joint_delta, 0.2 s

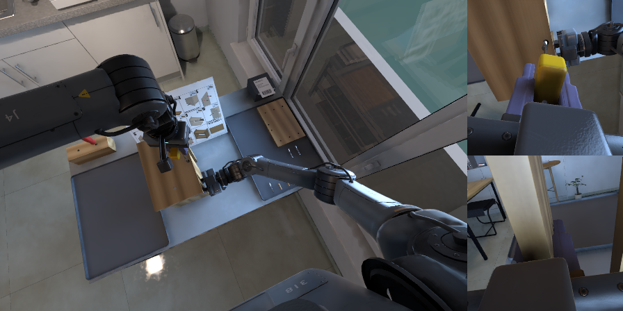R joints 25 17 -65 60 -33 44 9, 389 89 191, 2 100 -1, 100 -2 0, 20. L joints 110 14 -112 101 -69 16 151, 457 39 437, 0 0 -100, -43 -91 0, 26. Torso joints 661. Base. Camera 209 -21 966, 30 -13 -94, -40 -92 0

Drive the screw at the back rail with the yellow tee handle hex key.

R501499498498498503500480 L501500499501501501488474 B500500500
